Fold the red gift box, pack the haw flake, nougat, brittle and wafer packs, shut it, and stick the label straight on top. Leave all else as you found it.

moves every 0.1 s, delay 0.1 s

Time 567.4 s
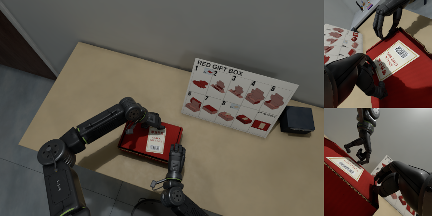C567 R514734298509574567510433573012t513529603i518553605m503553605r490554602l477555592e566736206 L491735323490599501401490508026t514487590i513434591m505463562r492466556l482467550e415685282

hold
hold
hold
L501500501
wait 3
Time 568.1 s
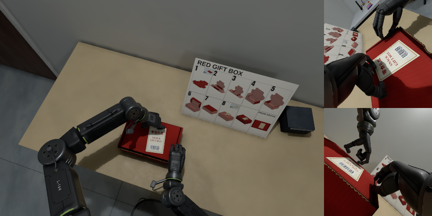C567 R514734298509574567510433573011t513529603i518553605m503553605r490554602l477555592e566736206 L491736323490599501401489508026t514487590i513434591m505463562r492466556l482467550e415685282

Rt499473502 Li504505503
hold
Li504510497
Li503511496
Rt499472502 Li502511495
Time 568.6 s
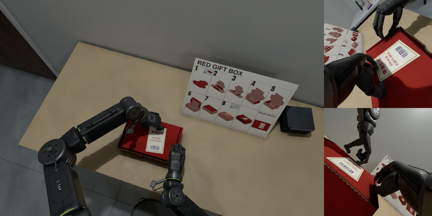C567 R514734298509574567510433573012t513529603i518553605m503553605r490554602l477555592e566736206 L491735323490599501401490508022t514487590i518442591m505463562r492466556l482467550e415685282

Li501510494
Li500509494
Li499508493
Rt498472502 Li499507493
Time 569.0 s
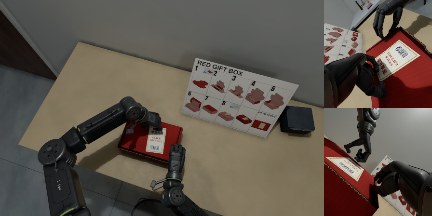C567 R514734298509574567510433573012t513529603i518553605m503553605r490554602l477555592e566736206 L491735323490599501401490508016t514487590i519454584m505463562r492466556l482467550e415685282

Rt498471502 Li499507492
Li499506493
Li499506494
Li499506495
